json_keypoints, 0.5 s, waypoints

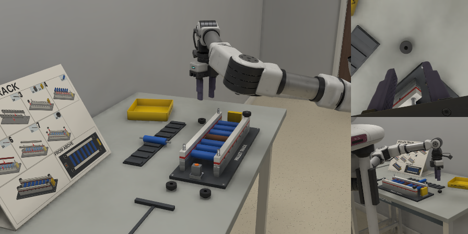R 647 -327 927, 0 0 -100, -84 -54 0, 40. Base. Camera 812 1077 1354, -4 -94 -34, -100 4 -1
{"arm": {"points": [646.8, -326.9, 1046.7, 672.4, -310.9, 926.8, 622.2, -343.2, 926.7]}, "base": [0.0, 0.0, 0.000]}

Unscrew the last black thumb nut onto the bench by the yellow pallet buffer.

{"arm": {"points": [607.1, -289.4, 1059.7, 633.9, -307.1, 939.8, 581.1, -271.4, 939.6]}, "base": [-0.1, 0.0, 0.000]}
